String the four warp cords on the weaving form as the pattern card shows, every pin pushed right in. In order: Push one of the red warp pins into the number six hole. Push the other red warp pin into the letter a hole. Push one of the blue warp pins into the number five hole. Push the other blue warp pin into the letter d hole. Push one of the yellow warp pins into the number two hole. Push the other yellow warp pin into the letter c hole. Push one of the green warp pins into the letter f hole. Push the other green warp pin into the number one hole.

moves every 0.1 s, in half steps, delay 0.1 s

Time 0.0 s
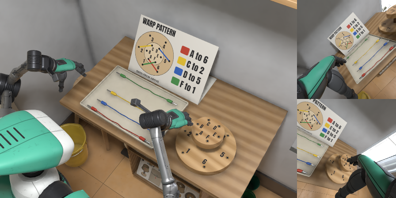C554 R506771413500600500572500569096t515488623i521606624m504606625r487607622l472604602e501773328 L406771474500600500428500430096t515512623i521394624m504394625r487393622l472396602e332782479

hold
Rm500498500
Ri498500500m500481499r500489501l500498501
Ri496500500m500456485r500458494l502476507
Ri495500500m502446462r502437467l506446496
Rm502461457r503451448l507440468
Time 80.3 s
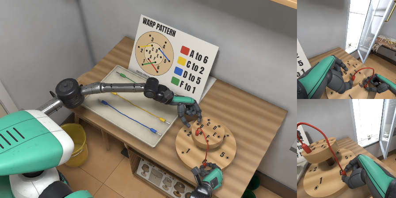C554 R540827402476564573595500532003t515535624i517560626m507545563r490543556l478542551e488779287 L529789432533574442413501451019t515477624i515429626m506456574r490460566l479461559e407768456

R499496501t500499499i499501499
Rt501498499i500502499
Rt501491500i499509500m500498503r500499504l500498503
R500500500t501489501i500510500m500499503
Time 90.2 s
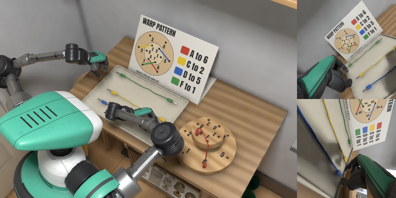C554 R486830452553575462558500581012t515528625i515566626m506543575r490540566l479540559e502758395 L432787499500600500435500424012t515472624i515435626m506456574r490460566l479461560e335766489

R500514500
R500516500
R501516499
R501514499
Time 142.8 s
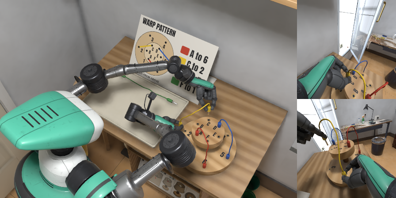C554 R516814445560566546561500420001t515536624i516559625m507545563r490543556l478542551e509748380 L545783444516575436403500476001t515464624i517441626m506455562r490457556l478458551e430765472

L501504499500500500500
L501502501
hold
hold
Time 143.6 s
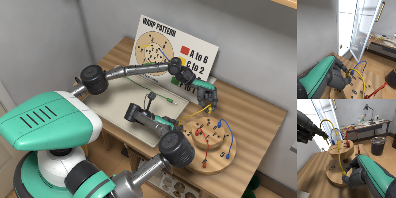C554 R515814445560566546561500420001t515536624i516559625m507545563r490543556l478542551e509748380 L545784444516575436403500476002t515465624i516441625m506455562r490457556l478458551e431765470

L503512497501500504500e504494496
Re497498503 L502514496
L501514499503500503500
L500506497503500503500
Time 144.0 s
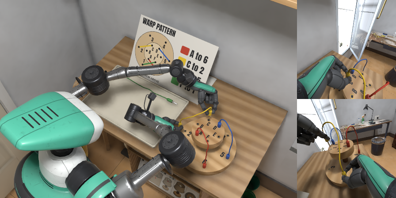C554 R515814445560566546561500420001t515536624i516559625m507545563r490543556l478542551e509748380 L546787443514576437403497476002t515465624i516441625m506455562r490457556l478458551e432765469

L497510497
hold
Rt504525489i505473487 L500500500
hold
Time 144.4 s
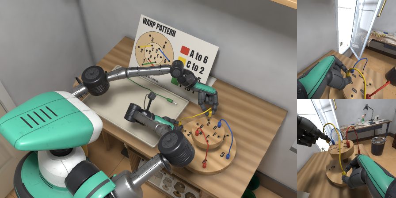C554 R515814445560566546561500420001t515536624i516559625m507545563r490543556l478542551e509747380 L546788443513577437403496476002t515465624i516441625m506455562r490457556l478458551e432765468

hold
L499502499t503485495i503515494
L499504499
R500500500 L497506500i503516494
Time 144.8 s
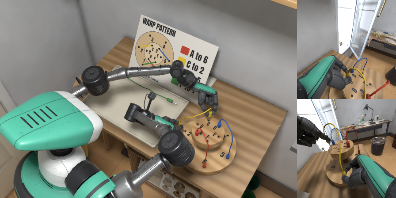C554 R515814445560566546561500420001t516536624i516558625m507545563r490543556l478542551e509747380 L546789443513577437403496476002t516465624i516441625m506455562r490457556l478458551e432765468

L499506501
L500508500
L499508499
L499508499
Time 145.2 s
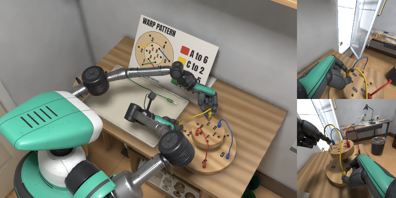C554 R515814445560566546561500420001t516536624i516558625m507545563r490543556l478542551e509747380 L546790443513577437403496476002t516465624i517441625m506455562r490457556l478458551e432766469

L500508500
L500508500t502483494i501517493
L499510501t502479492i502521491
L500512503t503476491i504524490
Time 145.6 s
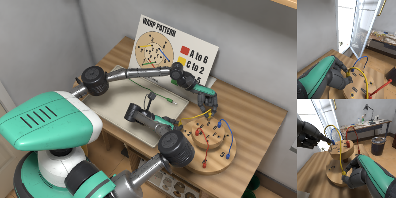C554 R515814445560566546561500420001t516536624i516558625m507545563r490543556l478542551e509747380 L545791443513577437403497476002t517465624i516442625m506455562r490457556l478458551e432766469

Lt503473488i505526488
L499514499t503470486i506529485
Lt503467484i506532483
L500512500
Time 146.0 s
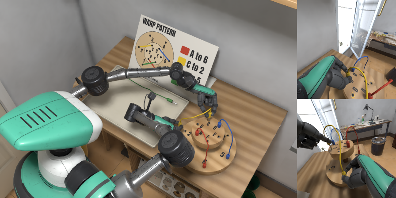C554 R515814445560566546561500420001t516536624i516558625m507545563r490543556l478542551e509747380 L545791443513577437403497476001t517464624i516442625m506455562r490457556l478458551e431767469

L500512500
hold
hold
L499510499
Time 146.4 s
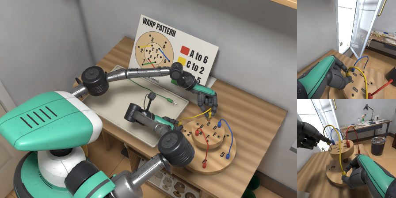C554 R515814445560566546561500420001t516536624i516558625m507545563r490543556l478542551e509747380 L546791443513577437403497476000t517464624i517442625m506455562r490457556l478458551e431767469

L499508499
L499504499
L499500499
L500498500
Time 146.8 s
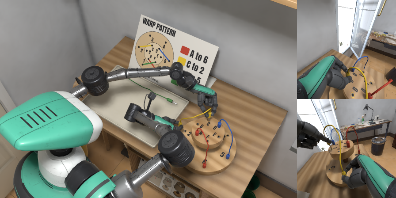C554 R515814445560566546561500420001t516536624i516558625m507545563r490543556l478542551e509747380 L545791443513577437403497476000t517464624i517442625m506455562r490457556l478458551e431766469

L499494501
Lt502472487i505529485
L497494503t501480492i504522491
Lt500486495i502516494
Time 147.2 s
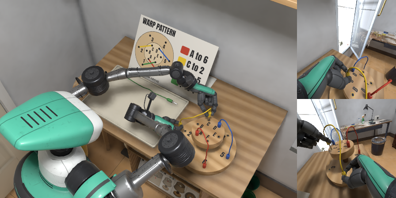C554 R515814445560566546561500420001t516536624i516558625m507545563r490543556l478542551e509747380 L545790443513577437403496476001t516464624i516442625m506455562r490457556l478458551e431766469

hold
hold
L500500497
hold
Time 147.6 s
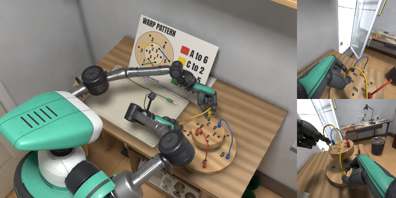C554 R515814445560566546561500420001t516536624i516558625m507545563r490543556l478542551e509747380 L545790443513577437403496476002t516465624i516441625m506455562r490457556l478458551e431766469

L500502497
L501502499
L501502499
L500502500
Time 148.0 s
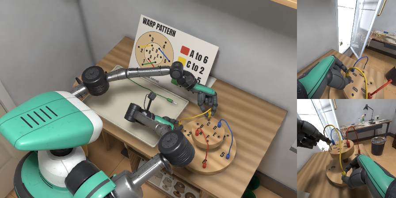C554 R515814445560566546561500420001t516536624i516558625m507545563r490543556l478542551e509747380 L545790443513577437403496476002t515465624i516441625m506455562r490457556l478458551e432766469

L500504500
L500506500
hold
L500506500t501482494i503520492
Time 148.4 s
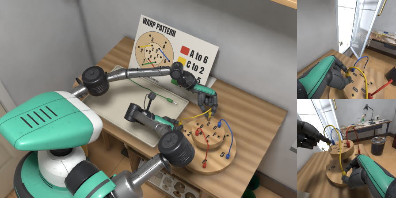C554 R515814445560566546561500420001t516536624i516558625m507545563r490543556l478542551e509747380 L546791443513577437403497476001t516465624i516441625m506455562r490457556l478458551e432766469

Lt501479492i504523490
Lt502475490i505526488
Lt502472488i505528486
Lt503479492i502521490
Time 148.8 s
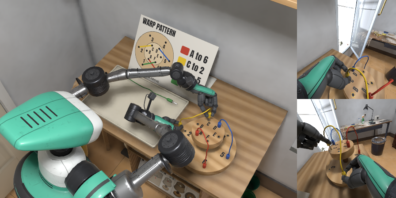C554 R515814445560566546561500420001t516536624i516558625m507545563r490543556l478542551e509747380 L546792443513577437403496476000t515458622i518450623m506455562r490457556l478458551e432767469

Lt504484493i502514493r499500500
Lt501506503i496492503m500501502r500501502l500501502
Lt501502502i497496503m500502512r500503510l501503509
Lt501500502i499498502
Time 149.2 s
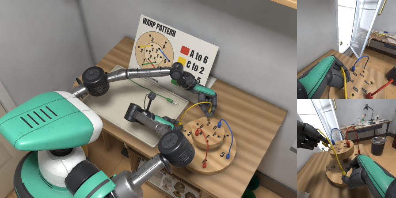C554 R515814445560566546561500420001t516536624i516558625m507545563r490543556l478542551e509747380 L546792443513577437403496476000t514460623i517446624m506456564r490458557l478459552e432767469

Lt500496500i500504500
Lt500495500i500506499r500500502
Lt500495500i501506499
Li501507498
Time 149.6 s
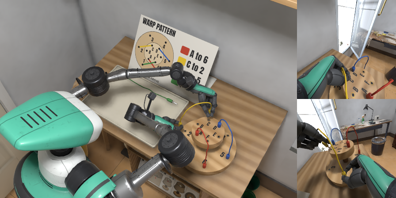C554 R515814445560566546561500420001t516536624i516558625m507545563r490543556l478542551e509747380 L546792443513577437403496476000t515458625i516446626m506458573r490460566l479461560e432767469

Lt500495499i501507498m500499501
Rt502525489i505472486 Lt502487495i503515495m500499500r500500499l500499499
Lt503474487i505527487m500499498r500500497l500500497
Lt505465480i507537478m500500497
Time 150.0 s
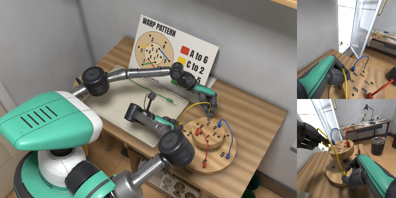C554 R515814445560566546561500420001t515536624i516558625m507545563r490543556l478542551e509747380 L546792443513577437403496476000t515456625i518447626m507457573r490460565l479461559e432767469

Lt505466481i506536479m500500497r500500497l501500497
Lt506471485i505530483m500500497r500500497
Lt506479491i503522489m500500497r500500497l501499498
Lt506485494i503516493m500500497r500500497l500500498
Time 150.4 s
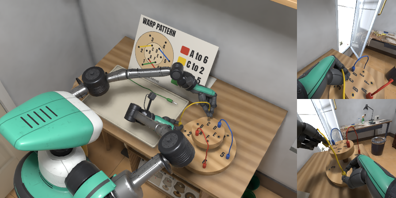C554 R515814445560566546561500420001t515536624i517558625m507545563r490543556l478542551e509747380 L546792443513577437403496476000t511455624i517450625m507457569r490460561l480461556e432767469

Lm500500497l500500498
Lm500500497r500499497l500500498
Lt505483494m500500497l500499498
Rt504525489 Lt505482493i504518492
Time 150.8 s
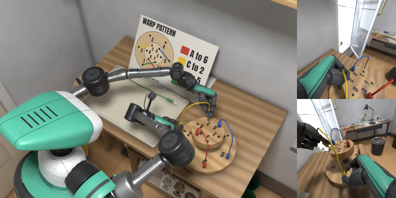C554 R515814445560566546561500420001t515536624i517558625m507545563r490543556l478542551e509747380 L546792443513577437403496476000t512457624i516449626m507456566r490459558l479460553e432767469

Li504519492m500499498r499499499l500499499
Lt504483494i503517493
Lt505483494m500499499
Lt504487495i502513495m500500501r500500501l500500501
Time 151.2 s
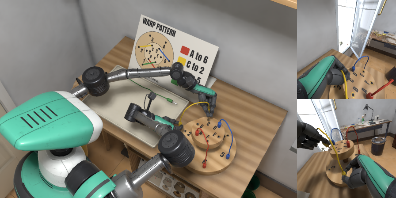C554 R515814445560566546561500420001t515536624i517558625m507545563r490543556l478542551e509747380 L546792443513577437403496476000t512456624i518449626m507456563r490459557l479459552e432767469

Lt503498499i499504498m500501506r501502503l501502502
Lt503507500i498495499m500501509r500501505l500501505
Lt503508500i499493500m500499508l500501504
Lt502506500i498493500m500500507r500500503
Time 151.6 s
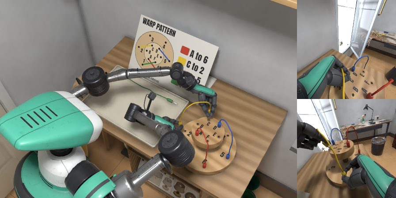C554 R515814445560566546561500420001t515536624i517558625m507545563r490543556l478542551e509747380 L546792443513577437403496476000t514460624i517446625m507457570r490460561l479461555e432767469

Li498495500m499500505r500500502l500500502
Li499497500m499500504r500500502
Lt500502500i499497500r500500502l500500502
Lt500503500i499497500r500500502
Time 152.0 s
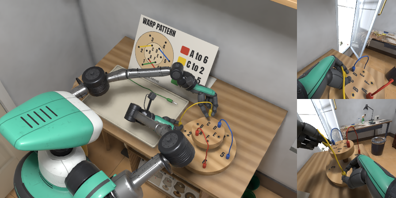C554 R515814445560566546561500420001t515536624i517558625m507545563r490543556l478542551e509747380 L546792443513577437403496476001t515464624i516440625m506456577r490460564l478461558e432767469

Lt500503500r500500502
Lt500505500i499496500m500500499l501500501
Li500497500m500500498
Li500498500
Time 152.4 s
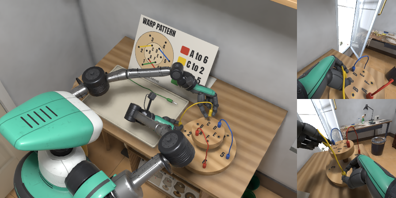C554 R515814445560566546561500420001t515536624i517558625m507545563r490543556l478542551e509747380 L546792443513577437403496476008t515469624i515437625m506456577r490460566l479461559e432767469

Lt500502500i500498500m500501498
Lt500502500
hold
hold
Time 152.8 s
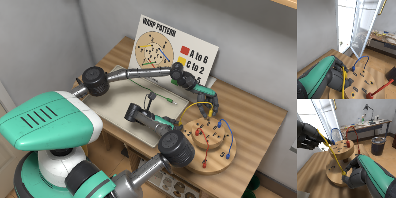C554 R515814445560566546561500420001t515536624i517558625m507545563r490543556l478542551e509747380 L546792443513577437403496476011t515472624i515435625m506456575r490460566l479461560e432767469

Rt505525489
hold
hold
hold
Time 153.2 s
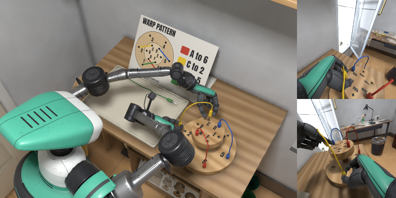C554 R515814445560566546561500420001t516535624i517558625m507545563r490543556l478542551e509747380 L546792443513577437403496476012t515472624i515435625m506456575r490460566l479461560e432767469

hold
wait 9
L500500500
L501500501
L506500503
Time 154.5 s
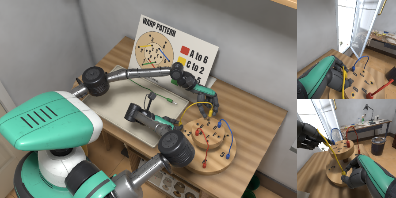C554 R515814445560566546561500420001t517535624i517558625m507545563r490543556l478542551e509747380 L546792443513577437403496476012t515472624i515435625m506456575r490460566l479461560e432767469

L506498503
L504500504
L503500506
L501500507
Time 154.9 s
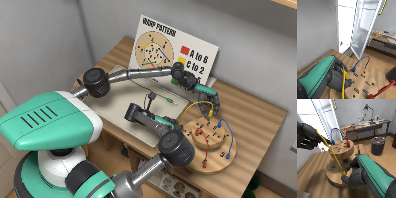C554 R515814445560566546561500420001t517535624i517558625m507545563r490543556l478542551e509747380 L547792444513577437403496476012t515472624i515435625m506456575r490460566l479461560e433767467

L501500507
Rt503525489 L500500506
L498500504
hold
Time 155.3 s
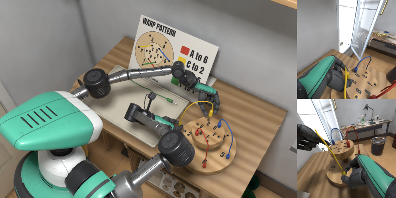C554 R515814445560566546561500420001t517535624i517558625m507545563r490543556l478542551e509747380 L547792445513577437403496476012t515472624i515435625m506456575r490460566l479461560e433767466

L499500501
hold
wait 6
L501498501
hold
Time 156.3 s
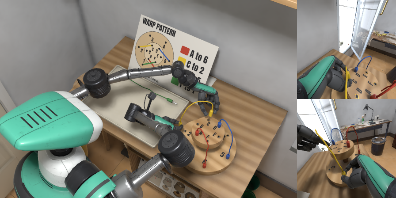C554 R515814445560566546561500420001t516535624i517558625m507545563r490543556l478542551e509747380 L547792446513577437403496476012t515472624i515435625m506456575r490460566l479461560e433767467

L501498501
L501496501
hold
L500498500
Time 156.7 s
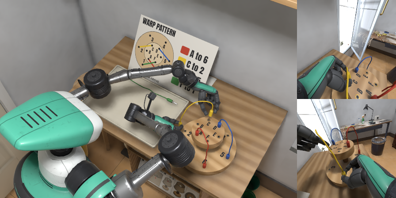C554 R515814445560566546561500420001t516535624i517558625m507545563r490543556l478542551e509747380 L547792446513577437403496476012t515472624i515435625m506456575r490460566l479461560e434767466

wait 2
Lt500497500i500502500
Lt500495500i500504500
Rt502525490 Lt500495500
Lt500496500i500504500
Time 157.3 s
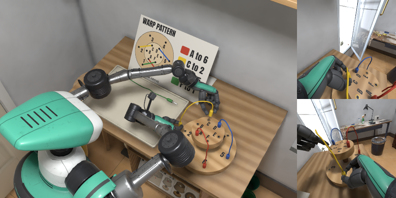C554 R515814445560566546561500420001t516535624i517558625m507545563r490543556l478542551e509747380 L547792446513577437403496476007t515469624i516437625m506456575r490460566l479461560e434767466

Lt500496500i500504500
Lt500501500i500503500
Lt501494498i501506498m500500499r500500499l500500499
Lt501486495i502513495m500500497r500500497l500500497
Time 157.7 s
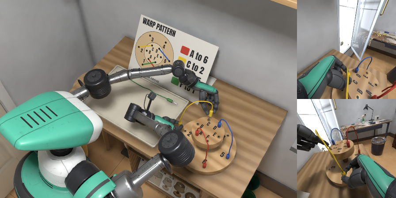C554 R515814445560566546561500420001t516535624i517558625m507545563r490543556l478542551e509747380 L547792446513577437403496476004t515468625i516440626m506456575r490460566l479461560e434767466

Lt502479493i503517493
Lm500500497r500500497l501500497
Li503517493m500500497r500500497
Lt502481493m500500497r500500497l500500498
Lm500500497r500500497l500500498
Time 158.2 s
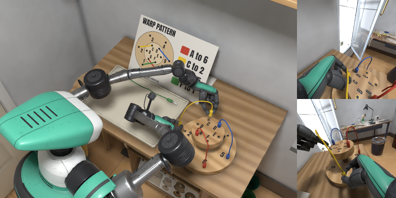C554 R515814445560566546561500420001t516535624i517557625m507545563r490543556l478542551e509747380 L547792446512577437403496476002t515466624i516441625m506456571r490460562l480461556e434767466

hold
R503500500e494492503 L500498500501500499500m500500497r500499497l500499498
L500498497503502497500
R506498500e493486501 L499498496506504497500m500500497l500499498
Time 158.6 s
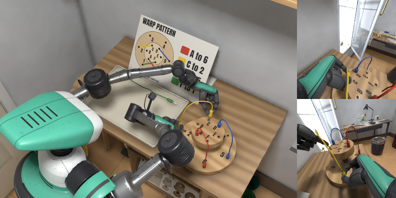C554 R516814445560566546560500420001t516535624i517557625m507545563r490543556l478542551e508747380 L547792446513577438403497476002t515465624i516441625m506456567r490460558l479460553e434767466

R506498500500498500500e492482500 L499498496509506495500
R508500500500496500500t503526489i504474487 L497498494510506493500m500500497r500499499l500499499
R508504500 L496502493510506493500
R511502503500498500500 L497496494510508493500
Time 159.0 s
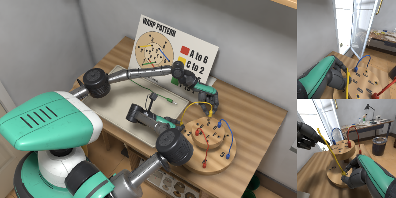C554 R517814445559566547562500421001t516535624i517558625m507545563r490543556l478542551e507744380 L547792445513581442402502480002t515465624i516441625m506456564r490459557l479459551e433767467

R511504503500496500500 L499496496512508492500m500499499r499499499
R510502502 L497496494512508492500e495490507
R508500500500496500500 L496496493512508492500
R508500500 L496498493512508492500
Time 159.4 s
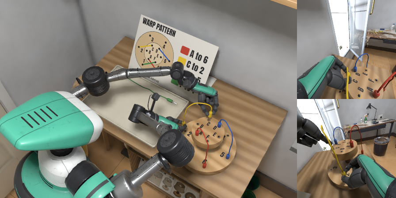C554 R519815446558566548563500423001t516535624i517558625m507545563r490543556l478542551e508744379 L546792445514584448401508486002t515465624i516441625m506455563r490458556l478459551e432766468

R510502502500498500500 L497498494510506493500
R510502502500498500500 L496498496509506492500
R508502500 L496498496507506493500
R506500500500498500500 L496500496506506495500
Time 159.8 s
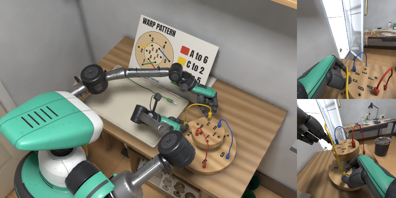C554 R521816446557566549565500424001t516535624i517558625m507545563r490543556l478542551e509744378 L546791444517587454401515492002t515465624i516441625m506455562r490458556l478459551e431765470

R504500499 L499498499504504496500
hold
hold
hold
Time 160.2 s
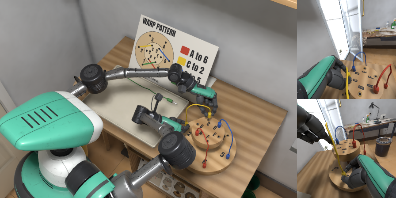C554 R522816446557566549565500424001t516535624i517558625m507545563r490543556l478542551e509744377 L546791443518588456402517495002t515465624i516441625m506455562r490458556l478459551e430766471

L500500500t502475490i504523490r500499500
L500502500t503474489i505524489
L499506499i504525488
L500506497
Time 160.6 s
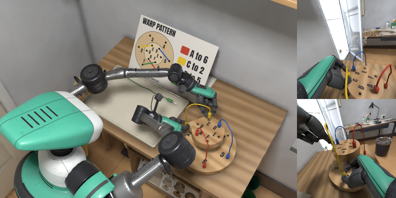C554 R522816446557566549565500424001t516535624i517558625m507545563r490543556l478542551e509744377 L546792443517588456402517495002t515465624i516441625m506455562r490457556l478459551e430766471

L501506499
L501506499
L500506500
L500506500
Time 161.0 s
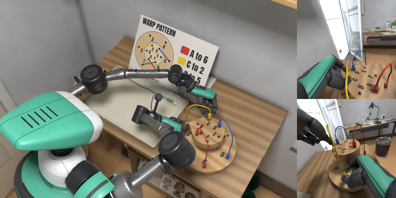C554 R522816446557566549565500424001t516535624i517558625m507545563r490543556l478542551e509744377 L546793443518588456402517495002t515465624i516441625m506455562r490457556l478459551e430766471

L500506500
L500506500
L500506500
hold
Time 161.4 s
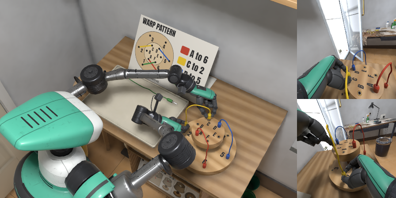C554 R522816446557566549565500424001t516535624i517558625m507545563r490543556l478542551e509744377 L546793443518588456402517495002t515465624i516441625m506455562r490457556l478459551e430767471

hold
hold
Rt504526489 L500504500t503470486i506529485
L499506499t504464481i507535480
L499508499t505463480i508536479
